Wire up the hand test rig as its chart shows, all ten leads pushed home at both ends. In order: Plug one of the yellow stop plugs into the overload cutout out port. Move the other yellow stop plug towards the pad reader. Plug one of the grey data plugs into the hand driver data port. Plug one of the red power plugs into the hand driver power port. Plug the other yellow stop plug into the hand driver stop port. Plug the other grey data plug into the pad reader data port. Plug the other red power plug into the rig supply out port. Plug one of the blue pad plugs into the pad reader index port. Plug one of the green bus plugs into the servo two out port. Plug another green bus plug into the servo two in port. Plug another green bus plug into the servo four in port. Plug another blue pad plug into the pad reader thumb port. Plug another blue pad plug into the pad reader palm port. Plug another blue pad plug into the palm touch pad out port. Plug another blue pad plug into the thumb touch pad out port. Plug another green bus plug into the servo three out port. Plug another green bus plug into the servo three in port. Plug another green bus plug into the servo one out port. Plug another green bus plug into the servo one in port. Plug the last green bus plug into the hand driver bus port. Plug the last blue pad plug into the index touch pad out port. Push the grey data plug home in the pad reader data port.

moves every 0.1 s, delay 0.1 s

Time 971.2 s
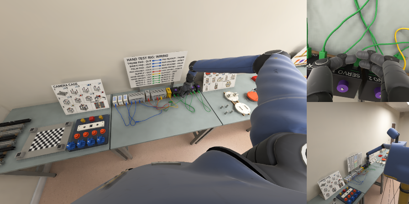C553 R586713435498600499409498458002t500485659i515504656m485514662e641570359 E488552

R500498501
R500498502
hold
R499498499
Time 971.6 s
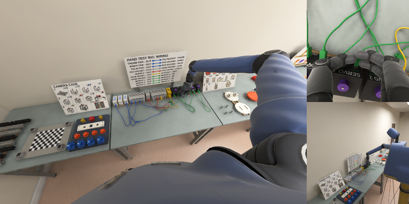C553 R586713436498600499409498458002t500485659i515504656m485515662e641571360 E488552

R500498498
hold
hold
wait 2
Rt500510494i500499500m500486492
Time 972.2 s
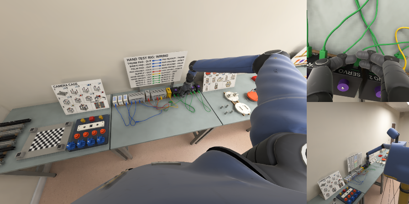C553 R586713436498600499409498458002t500485659i515504656m485515662e641570359 E488552

R500499499t500511493i500498499m500484491
R500499500t500512493i500497499
R499498500m500483491
R499498501
R499498502
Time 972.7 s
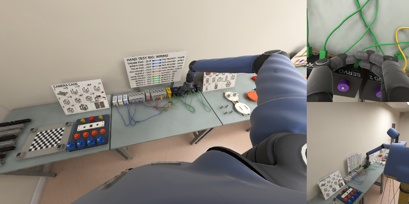C553 R586713436498600499409498458000t500486659i515502655m485515662e641571360 E488552

R498498502
R498498502
R498498502
hold
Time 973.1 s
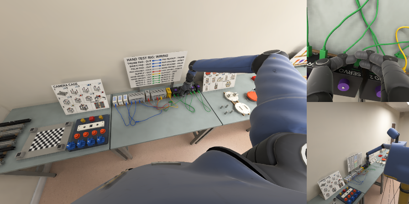C553 R586713436498600499409498458000t500486659i515502655m485515662e640571360 E488552

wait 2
R498499500t500506496m500490495
R498499499t500501500m500499500
Rt500499500i500501500m500501500
R499498498500501500500t500497500i500503500m500503500
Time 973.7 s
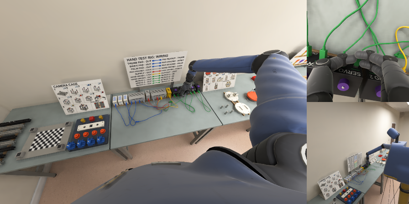C553 R586713436498600499409498458000t500486660i515502655m485515662e640571360 E488552

R500498495500505499500t500495500i500505500m500504500
R500498493500509499500t500495500i500509502m500505500
R500497491501511500500t500497499i500510503m500502498
R500497491501511500500t500500499i500509503m500498498
